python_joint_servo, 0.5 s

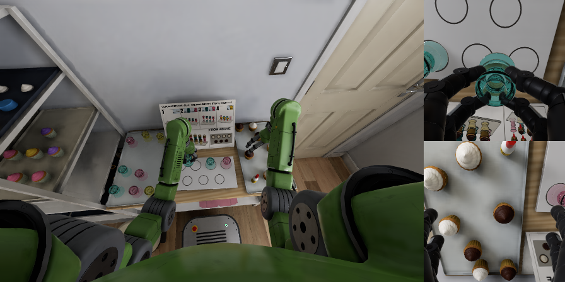R joints 15 -29 83 63 107 163 1, 432 -294 190, 0 0 -100, 0 100 0, 126, tips 18 -74 147, 18 74 147, -18 74 147, -18 -74 147. L joints -17 -5 35 88 105 164 32, 452 89 113, 0 1 -100, 0 100 1, 20, tips 19 19 146, 18 -17 146, -18 -13 146, -18 15 146. Torso joints 742. Base. Camera 103 -7 795, 54 -5 -84, -9 -100 0
right.servo_j([0.266, -0.504, 1.453, 1.108, 1.860, 2.846, 0.023])
right.gripper.move(0.126)
right.move_thumb(0.018, -0.074, 0.147)
right.move_index(0.018, 0.074, 0.147)
right.move_middle(-0.018, 0.074, 0.147)
right.move_ring(-0.018, -0.074, 0.147)
left.servo_j([-0.289, -0.093, 0.614, 1.541, 1.835, 2.866, 0.556])
left.gripper.move(0.020)
left.move_thumb(0.019, 0.019, 0.146)
left.move_index(0.018, -0.017, 0.146)
left.move_middle(-0.018, -0.013, 0.146)
left.move_ring(-0.018, 0.015, 0.146)
torso.move(0.742)
base.move(0.000, 0.000, 0.000)

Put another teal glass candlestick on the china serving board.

right.servo_j([0.267, -0.505, 1.453, 1.109, 1.861, 2.846, 0.023])
left.servo_j([-0.368, 0.021, 0.364, 1.633, 1.986, 2.709, 0.781])
left.gripper.move(0.005)
left.move_thumb(0.019, 0.010, 0.142)
left.move_index(0.019, 0.005, 0.136)
left.move_middle(-0.017, 0.004, 0.138)
left.move_ring(-0.017, -0.004, 0.137)
